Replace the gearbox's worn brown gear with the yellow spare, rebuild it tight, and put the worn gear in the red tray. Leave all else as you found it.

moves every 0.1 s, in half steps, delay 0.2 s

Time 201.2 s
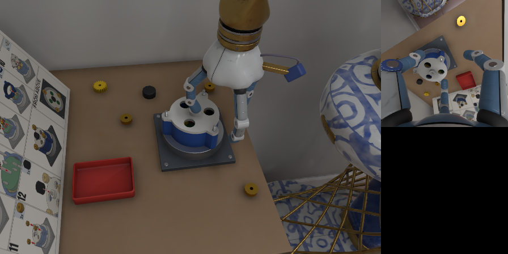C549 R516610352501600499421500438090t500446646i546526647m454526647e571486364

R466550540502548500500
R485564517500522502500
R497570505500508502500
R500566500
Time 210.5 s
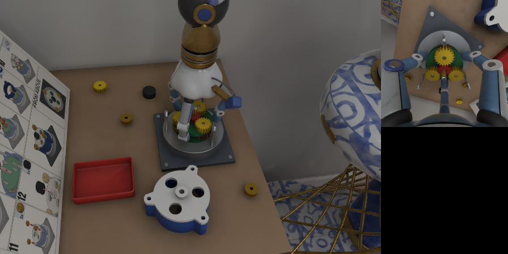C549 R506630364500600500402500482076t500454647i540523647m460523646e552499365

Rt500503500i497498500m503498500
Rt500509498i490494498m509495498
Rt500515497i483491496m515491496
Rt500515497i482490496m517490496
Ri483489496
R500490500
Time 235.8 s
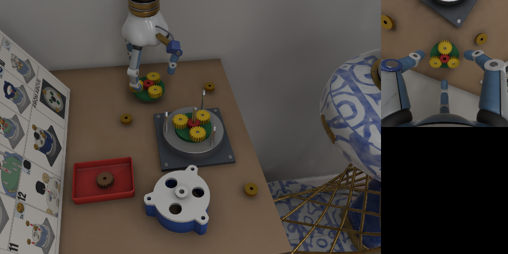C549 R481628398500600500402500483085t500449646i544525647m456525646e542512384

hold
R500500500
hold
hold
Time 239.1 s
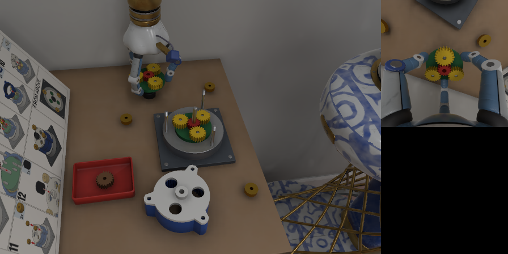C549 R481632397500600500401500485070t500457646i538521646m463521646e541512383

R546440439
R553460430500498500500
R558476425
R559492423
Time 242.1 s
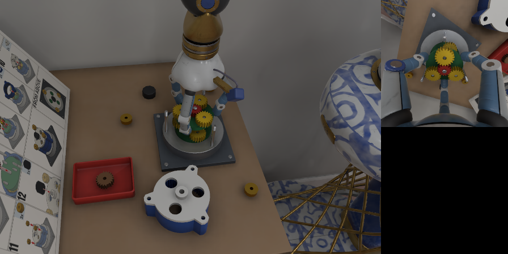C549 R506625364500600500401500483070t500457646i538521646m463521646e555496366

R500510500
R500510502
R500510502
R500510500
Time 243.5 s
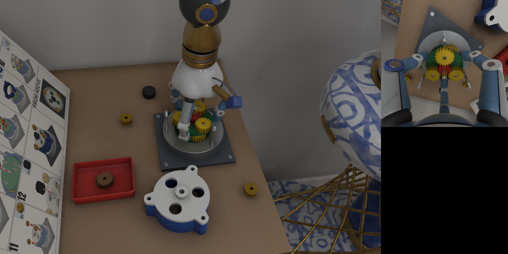C549 R506630364500600500401500483075t500454646i540523647m461522646e552498366

hold
hold
hold
hold
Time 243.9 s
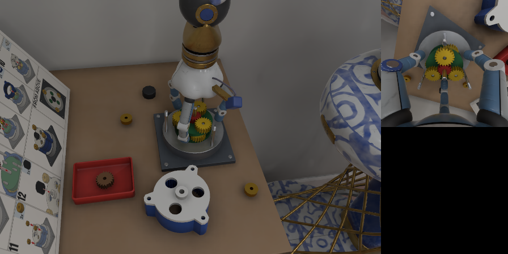C549 R506630364500600500401500483084t500450646i543525647m456525646e552499366

R500480500
R500456500
R502440500
R501432496t500497500i502501500m498502500
R496438478t500492500i507504500m493504500
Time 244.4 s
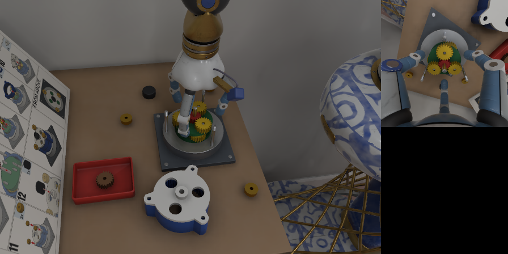C549 R506625364500600500401500483085t500449646i544525647m456525646e555496366

R494450456t500488500i511506500m490506500
R490462433
R487472417
R488488407
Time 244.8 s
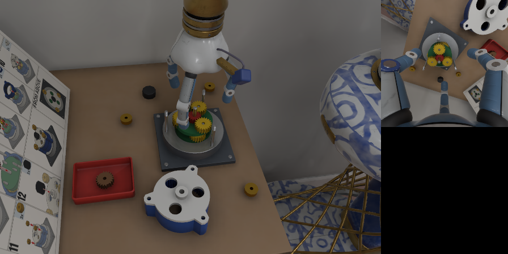C549 R505610357500600500401500483103t500440646i552530647m448530647e563490364

R488504407
R488524411
R490542421
R491554439
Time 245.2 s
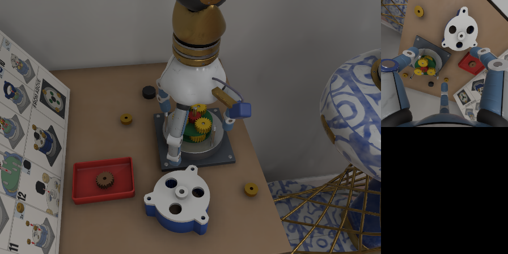C549 R502609337500600501401500483109t500437646i555531647m446531646e562492356

R495554458
R498540476
R498524490
R500512498
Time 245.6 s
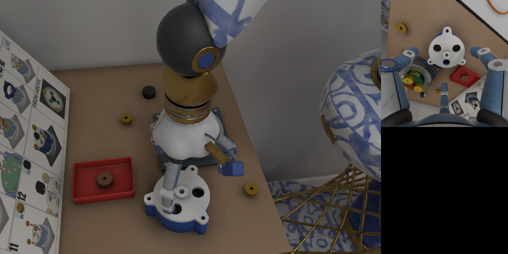C549 R501620325501600501401501483110t500437646i555531647m446531646e555499348

hold
hold
R500498500
hold
hold
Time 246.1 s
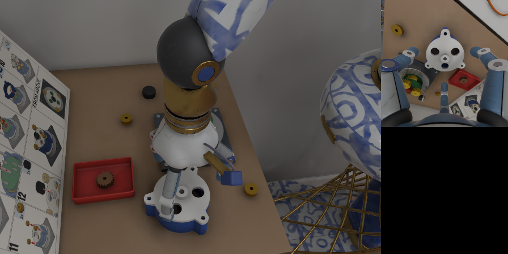C549 R501623324500600500401500483110t500437646i555531647m446531646e553501347

R498518500
R498538500
R498556500
R500566500
R500556500
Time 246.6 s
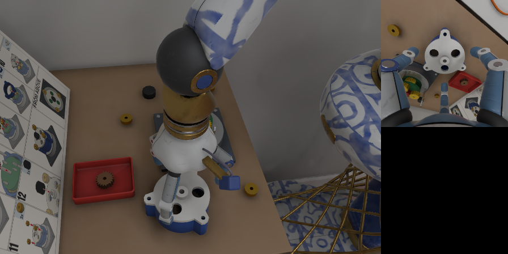C549 R500627324500600500401500483110t500437646i555531647m446531646e551503346

R500540500
R500526500
R500518500
R500508500
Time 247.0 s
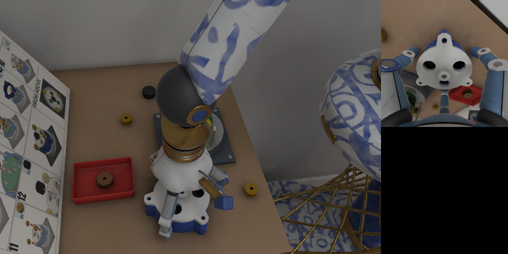C549 R500639324500600500401500483110t500437646i555531647m446531646e545510343

R500502500498500500500
hold
Rt500509500i496498500m505497500
hold
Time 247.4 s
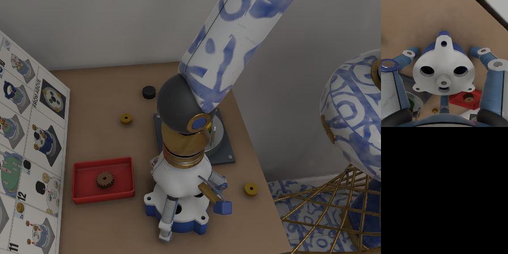C549 R500641324500600500401500483110t500437646i555531647m446531646e544512343

Ri496498500m505497500
Rt500496500i496498500m505497500
Ri496498500m505497500
Ri496498500m505497500
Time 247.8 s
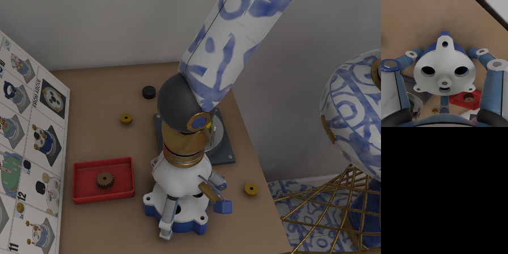C549 R500642324500600499401500483098t500445646i551530647m450529646e544512343

Ri496497500m500500501
Rt500504500i497498500m504498500
Rt500511500i490494499m511494499
Rt500517499i482490498m519489497
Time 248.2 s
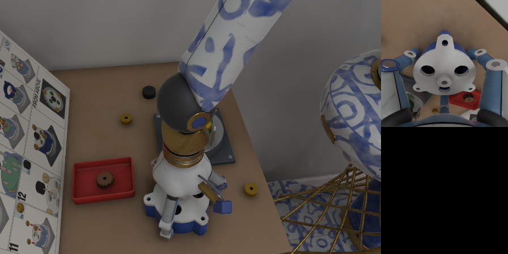C549 R500642324500600499401500483097t500440646i548527647m453527647e544512343

Rt500518499i477488497m523487496
hold
hold
Rm523488496
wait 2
R500488500
R500474500
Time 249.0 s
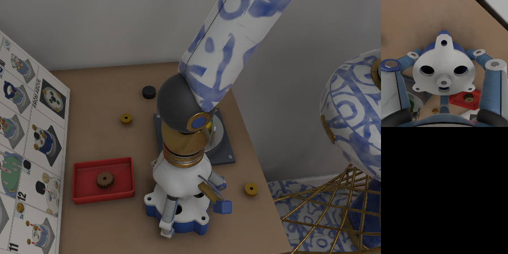C549 R500642324500600499401500483091t500445647i546526646m455525646e544512343

R502454502
R502434502
R501414508
R501406520
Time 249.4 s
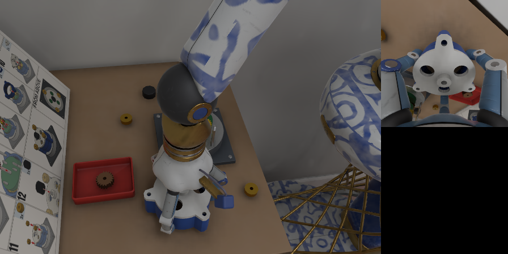C549 R500636324500600499401500483091t500445647i546526646m455526646e547508345

R506412544
R509426565
R513448583
R513470595
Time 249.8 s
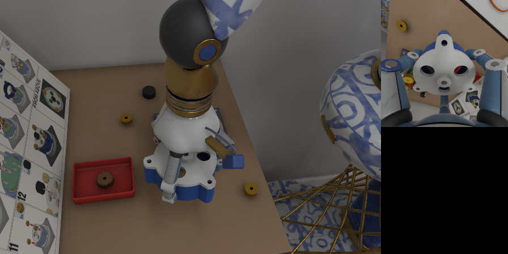C549 R501617329499600499401499483091t500445647i547526646m455526646e556497351

R514492603
R514508601
R511520585
R509528565
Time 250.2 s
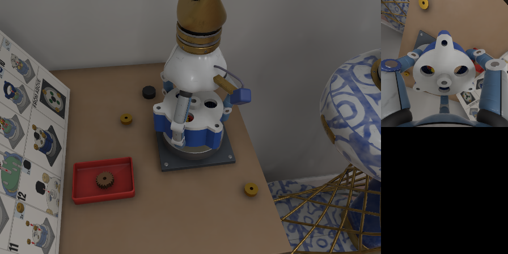C549 R504610349500600499402499483091t500445647i547526646m455526646e563490361

R505526538
R500518514
R500510502
hold
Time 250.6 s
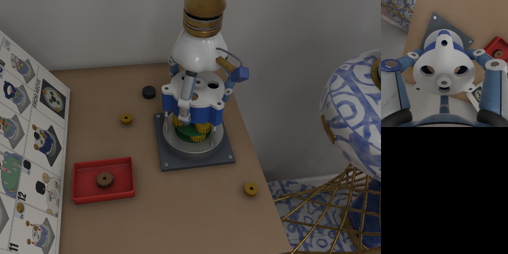C549 R506615364500600499402500483091t500445647i547526646m455526646e561491367

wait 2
Ri477489497
hold
R502498500500498500500
hold
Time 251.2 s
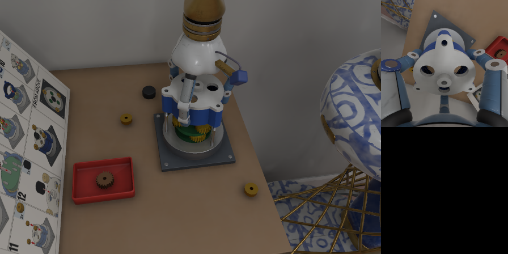C549 R506617364500600499401500483091t500445647i546526646m455526646e560492367

hold
R500500500
hold
R498502500502502500500
R498506500
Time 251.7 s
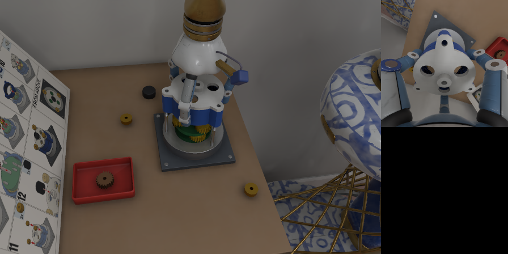C549 R506617364500600499402500482091t500445647i546527646m455526646e560492367

R500508500
R500508502
R500508502
R500510500
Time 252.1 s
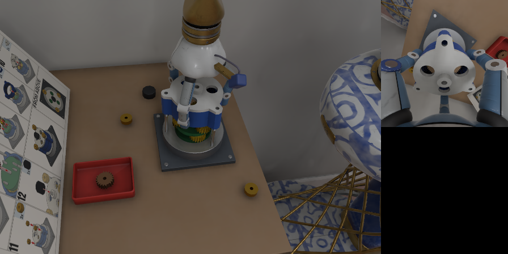C549 R506618364500600500401500483091t500445647i546527646m455526646e559493366

R500510500
R500510500
R500508500
R502508500
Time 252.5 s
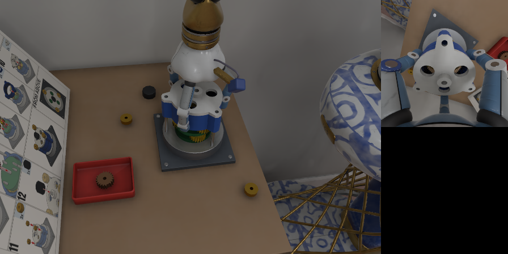C549 R506621364500600500401500483091t500445647i546527646m455526646e557494366

R502510500
R500510500
R500510500
R500508500
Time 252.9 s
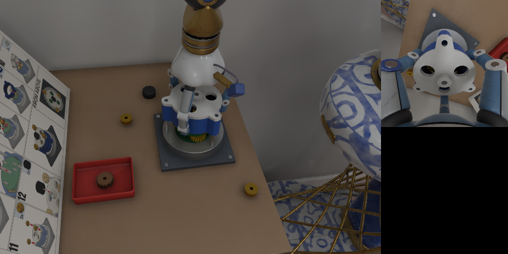C549 R506623364500600500402500483091t500445647i546527646m455526646e556495366

R500508500m524489496
R500510500
R500510500
R500510500
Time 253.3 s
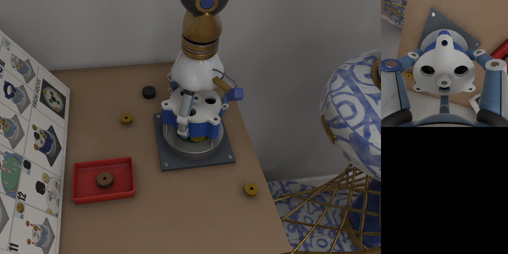C549 R506625364500600500401500483091t500445647i546527646m455526646e554496366

R500508500
R500508500
R500510500
R500510500
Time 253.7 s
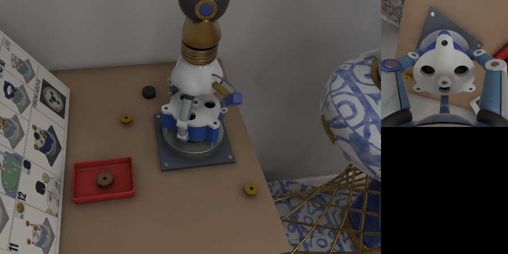C549 R506628364500600500401500483091t500445647i547527647m456526646e553498366

R500508500i476489496m523488496
R500508500
R500510500
R500510500
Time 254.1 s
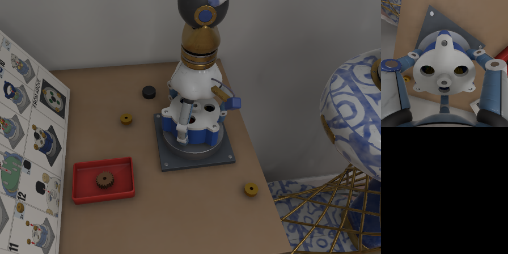C549 R506630364500600500401500483091t500445647i547527647m456526646e551499366

R500508500
R500504500
Rt500512499i482492498m518491498
R500500500t500504500i494497500m506497500
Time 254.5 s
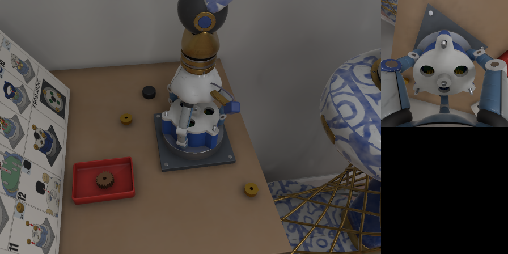C549 R506633364500600500401500483091t500445647i546527646m455526646e550500366

Rt500499500i501500500m499500500
Rt500499500i501501500m499501500
Rt500498500i501501500m499501500
Rt500498500i502501500m499501500
Rt500495500i505503500m494503500
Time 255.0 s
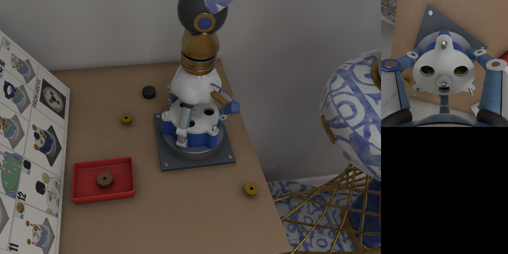C549 R506633364500600500401500483096t500443647i548528646m453527647e550501366

Rt500495500i505503500m493504500
Rt500497500
hold
Rm499500500
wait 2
